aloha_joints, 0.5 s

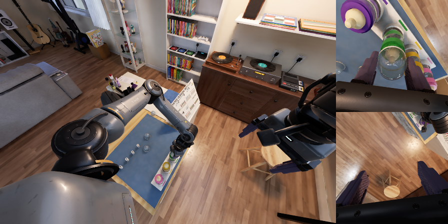R joints 150 -7 -130 86 -43 63 -172, 461 47 1424, 0 0 -100, 0 100 0, 94. L joints 69 45 -109 104 -70 -15 -50, 324 254 931, -19 6 -98, -32 -95 0, 52. Torso joints 771. Base. Camera 191 66 1735, 25 53 -81, 91 -42 0
[1.197, 0.782, -1.897, 1.818, -1.213, -0.262, -0.868, 0.55, 2.625, -0.122, -2.268, 1.493, -0.757, 1.100, -3.006, 1.00, 0.771, 0.000, 0.000, 0.000]

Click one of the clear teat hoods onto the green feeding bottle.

[1.181, 0.775, -1.901, 1.799, -1.195, -0.271, -0.882, 0.44, 2.624, -0.121, -2.268, 1.493, -0.757, 1.100, -3.006, 1.00, 0.771, 0.000, 0.000, 0.000]
